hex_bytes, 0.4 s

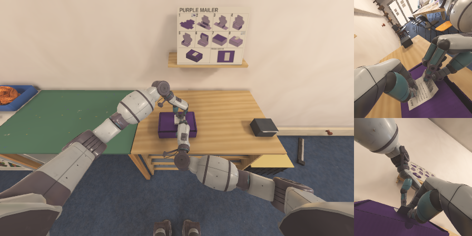R 26 630 482, -2 47 88, 20 -86 47, 0, tips 20 41 154, 26 62 154, 9 56 79. L 22 640 550, -1 100 -1, -100 -1 -3, 0, tips 21 -51 153, 30 -63 154, 6 -62 153. Base. Head 0 50. Camera 1542, 0 77 64, 100 0 0

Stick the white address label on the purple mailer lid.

7EE7D775F800800800F1A80178A7FD7E389C8138007F384E800800800800800800FFF800800800800800800800800800800800800800800
